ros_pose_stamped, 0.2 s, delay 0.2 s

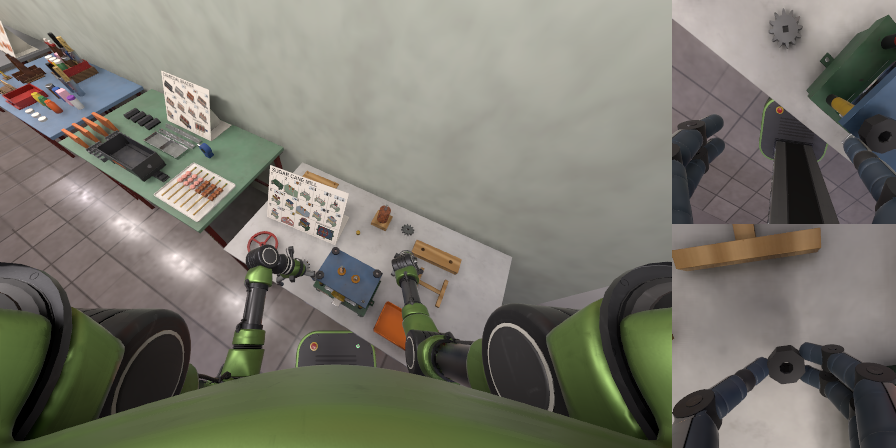R 448 -290 60, 0 0 -100, -84 55 0, 24, tips 0 -20 145, 12 22 146, -12 20 147. L 354 147 228, -1 -1 -100, 7 -100 1, 108, tips 0 64 145, 12 -62 147, -12 -62 147. Base. Head 0 60. Camera 99 0 1094, 50 0 -87, 0 -100 0
right_pose: {position: {x: 0.4483, y: -0.2905, z: 0.0604}, orientation: {x: -0.476, y: 0.880, z: 0.001, w: 0.000}}
right_gripper: {position: 0.0242}
right_thumb: {thumb_x: 0.0000, thumb_y: -0.0201, thumb_z: 0.1454}
right_index: {index_x: 0.0115, index_y: 0.0222, index_z: 0.1465}
right_middle: {middle_x: -0.0115, middle_y: 0.0202, middle_z: 0.1467}
left_pose: {position: {x: 0.3542, y: 0.1466, z: 0.2276}, orientation: {x: 0.999, y: 0.037, z: -0.006, w: 0.005}}
left_gripper: {position: 0.1083}
left_thumb: {thumb_x: 0.0000, thumb_y: 0.0637, thumb_z: 0.1452}
left_index: {index_x: 0.0115, index_y: -0.0618, index_z: 0.1468}
left_middle: {middle_x: -0.0115, middle_y: -0.0616, middle_z: 0.1466}
base: {forward: 0.0000, left: 0.0000, turn_left: 0.000}
head: {pan: -0.001, tilt: 1.046}

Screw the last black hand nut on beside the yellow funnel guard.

right_pose: {position: {x: 0.4462, y: -0.2902, z: 0.0649}, orientation: {x: -0.478, y: 0.878, z: 0.000, w: 0.005}}
right_gripper: {position: 0.0095}
right_thumb: {thumb_x: 0.0000, thumb_y: -0.0110, thumb_z: 0.1427}
right_index: {index_x: 0.0115, index_y: 0.0154, index_z: 0.1448}
right_middle: {middle_x: -0.0115, middle_y: 0.0116, middle_z: 0.1449}
left_pose: {position: {x: 0.3360, y: 0.1421, z: 0.2288}, orientation: {x: 0.998, y: 0.059, z: -0.002, w: 0.001}}
left_gripper: {position: 0.1085}
left_thumb: {thumb_x: 0.0000, thumb_y: 0.0635, thumb_z: 0.1451}
left_index: {index_x: 0.0115, index_y: -0.0621, index_z: 0.1468}
left_middle: {middle_x: -0.0115, middle_y: -0.0620, middle_z: 0.1465}
base: {forward: 0.0003, left: 0.0000, turn_left: 0.000}
head: {pan: 0.000, tilt: 1.046}
